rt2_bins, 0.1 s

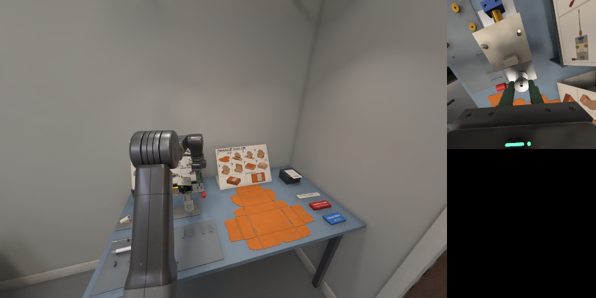R 536 -394 219, 0 0 -100, 77 -63 0, 29. Camera -96 -60 707, 71 -58 -40, -63 -78 0

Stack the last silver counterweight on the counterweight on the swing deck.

0 128 128 128 128 128 128 254
